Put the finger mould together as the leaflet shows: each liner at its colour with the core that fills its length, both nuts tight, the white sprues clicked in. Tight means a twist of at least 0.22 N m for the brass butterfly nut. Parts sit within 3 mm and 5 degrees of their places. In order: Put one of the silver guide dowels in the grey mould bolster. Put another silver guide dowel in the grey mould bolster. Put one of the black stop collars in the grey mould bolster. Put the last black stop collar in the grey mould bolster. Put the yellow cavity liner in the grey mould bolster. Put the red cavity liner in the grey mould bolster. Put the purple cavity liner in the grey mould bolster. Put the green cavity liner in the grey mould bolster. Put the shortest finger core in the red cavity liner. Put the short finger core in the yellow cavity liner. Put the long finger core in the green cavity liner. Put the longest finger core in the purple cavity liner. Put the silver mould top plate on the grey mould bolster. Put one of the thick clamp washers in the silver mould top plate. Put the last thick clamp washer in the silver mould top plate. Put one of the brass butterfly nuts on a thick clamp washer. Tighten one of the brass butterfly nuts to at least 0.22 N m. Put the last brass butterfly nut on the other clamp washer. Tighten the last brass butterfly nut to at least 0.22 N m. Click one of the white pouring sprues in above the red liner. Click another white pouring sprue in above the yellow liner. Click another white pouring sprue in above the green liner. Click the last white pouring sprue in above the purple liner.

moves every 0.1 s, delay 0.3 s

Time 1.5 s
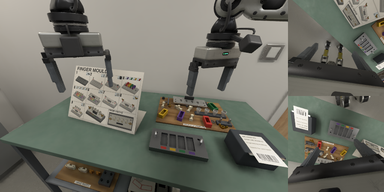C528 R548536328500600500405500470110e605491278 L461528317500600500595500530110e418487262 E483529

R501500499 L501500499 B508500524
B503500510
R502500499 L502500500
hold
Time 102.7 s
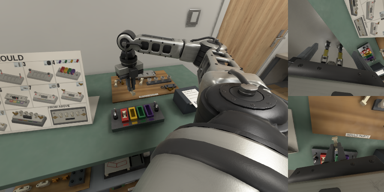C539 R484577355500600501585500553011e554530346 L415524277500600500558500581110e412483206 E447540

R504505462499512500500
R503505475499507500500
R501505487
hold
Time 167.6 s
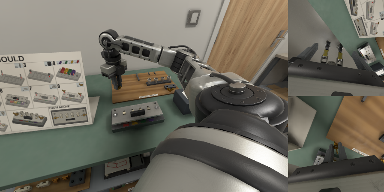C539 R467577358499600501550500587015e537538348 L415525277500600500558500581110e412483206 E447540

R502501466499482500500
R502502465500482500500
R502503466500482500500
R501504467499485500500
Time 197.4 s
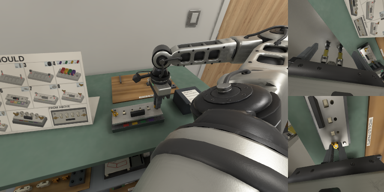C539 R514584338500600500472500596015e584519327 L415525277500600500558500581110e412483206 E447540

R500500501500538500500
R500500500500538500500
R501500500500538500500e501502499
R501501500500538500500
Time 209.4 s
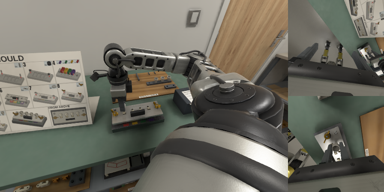C539 R477581332500600499487501599023e546541347 L415524277500600500558500581110e412483206 E447540

hold
R500499499
R500497499
R500497500500500499500
hold
R500502500
R500504501
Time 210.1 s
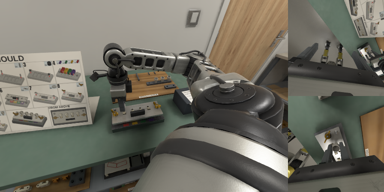C539 R477581331500600499487501599023e546541347 L415524277500600500558500581110e412483206 E447540

R501505501
R501505500
R501508500
R501509501
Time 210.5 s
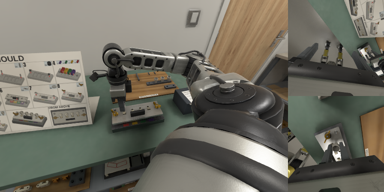C539 R477581331501600499487501599023e546541347 L415524277500600500558500581110e412483206 E447540

R501508501
R500501501500500500500
hold
hold
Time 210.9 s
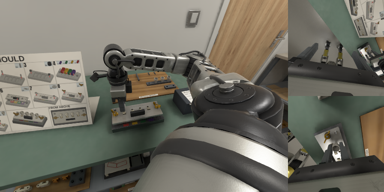C539 R477582332500600499487501599023e546541347 L415524277500600500558500581110e412483207 E447540

hold
hold
hold
R501501500500500499500
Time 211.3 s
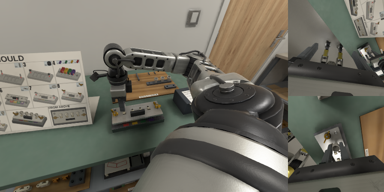C539 R477581332500600499487501599023e546541347 L415524277500600500558500581110e412483206 E447540

R501500500
R501498500
R501497500
R501499500
R501502500
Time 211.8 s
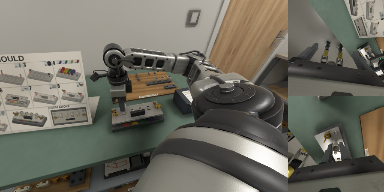C539 R477581332501600499487501599023e546541347 L415524277500600500558500581110e412483206 E447540

R501504500
R501505500
R501506500
R500506500
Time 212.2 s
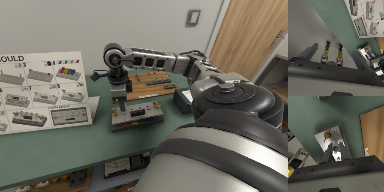C539 R477581332501600499487501599023e546541347 L415524277500600500558500581110e412483206 E447540

R500505500
hold
R501502500500500499500
hold
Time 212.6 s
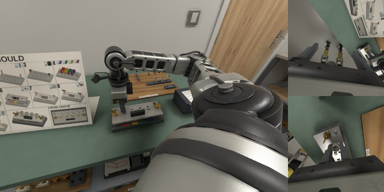C539 R477583332500600499487501599023e547541347 L415524277500600500558500581110e412483206 E447540

hold
R500500500500500500500
hold
hold
hold
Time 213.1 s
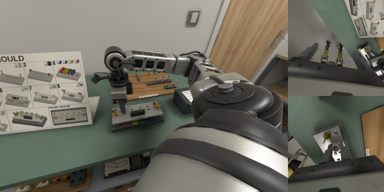C539 R478583331500600500487500599023e547541347 L415524277500600500558500581110e412483206 E447540

R500500500500500500514
R500500500500500500509
hold
hold
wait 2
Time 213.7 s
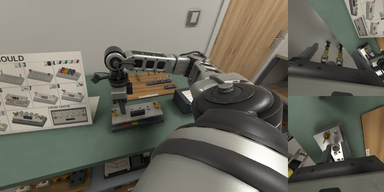C539 R478583331500600500487500599032e547541347 L415524277500600500558500581110e412483206 E447540

R500492500
R501484500
R501479501
R502479504500500499500
R509485516
R518492529500500500503
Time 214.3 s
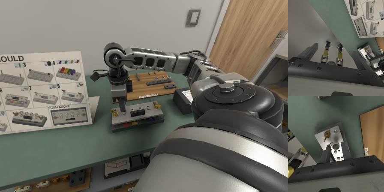C539 R478580331500600500487500599032e546541347 L415524277500600500558500581110e412483206 E447540

R523496538
R525498543
R527499546
R529499547
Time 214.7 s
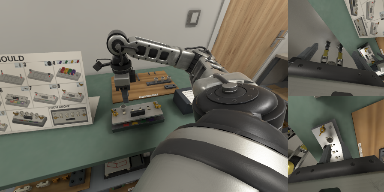C539 R482573338501600500487500599032e551537346 L415524277500600500558500581110e412483206 E447540

R530499547
R529500546
R527501546
R526502546
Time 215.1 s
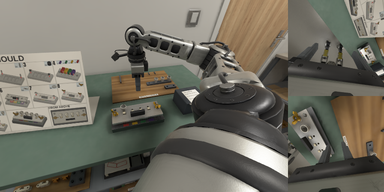C539 R493572359501600499487501599035e562533343 L415524277500600500558500581110e412483206 E447540

R525504545
R525507543
R522511538
R518515532
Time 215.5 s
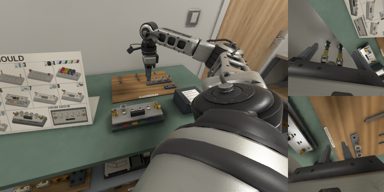C539 R505572379500600499487501599035e565531341 L415524277500600500558500581110e412483206 E447540

R513519525
R507522517
R503518509
R501510503
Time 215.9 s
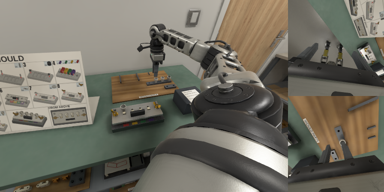C539 R516578398500600499487501599035e560534343 L415524277500600500558500581110e412483206 E447540

hold
R500501500
hold
hold
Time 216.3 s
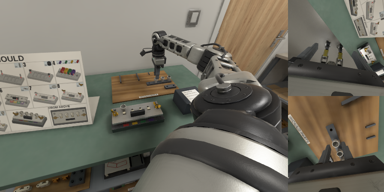C539 R518584401501600500487500599035e560535343 L415524277500600500558500581110e412483206 E447540

hold
R499503499
R499506499
R499510499
R500513499
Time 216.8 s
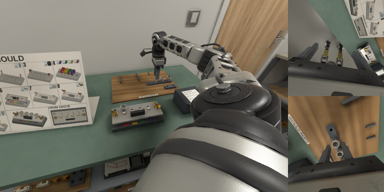C539 R517585401501600500487500599035e560535343 L415524277500600500558500581110e412483206 E447540

R500511500
R500506500
hold
hold
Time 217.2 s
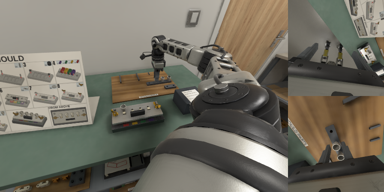C539 R517589401501600500487500599035e560536343 L415524277500600500558500581110e412483206 E447540

R500500500500500500476
hold
hold
hold
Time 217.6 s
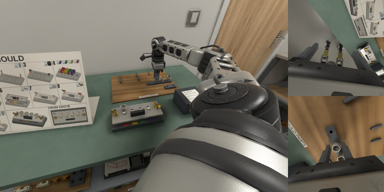C539 R517590401501600500487500599032e560536343 L415524277500600500558500581110e412483206 E447540

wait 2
R500492500
R500484500
R498480495
R496479489
R492482481
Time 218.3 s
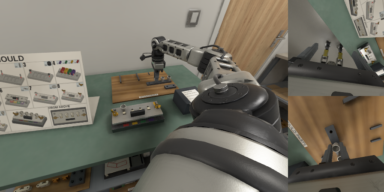C539 R517589401501600500487500599022e560536343 L415524277500600500558500581110e412483206 E447540

R488486474
R484489465
R481490459
R479494457
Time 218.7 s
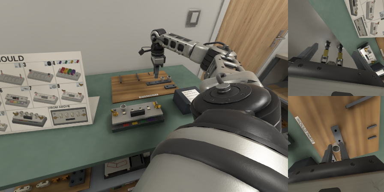C539 R514580395501600500487500599022e564533342 L415524277500600500558500581110e412483206 E447540

R477497456
R475498455
R475498454
R476501453
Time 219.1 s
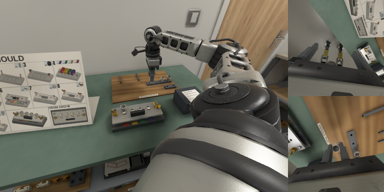C539 R506576377501600501487500599022e568530340 L415524277500600500558500581110e412483206 E447540

R478503453
R479502454e488504507
R479501455
R481502461500500501500
